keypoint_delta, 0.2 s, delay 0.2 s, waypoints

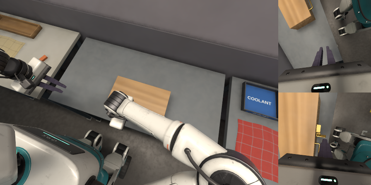R -71 634 112, 0 100 0, -32 0 -95, 0. L -375 555 241, 18 98 8, -54 17 -82, 16. Base. Camera 725, -1 93 36, 100 1 0

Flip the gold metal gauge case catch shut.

R499510499499501502499501501 L500500500501500499501501499 B500500500
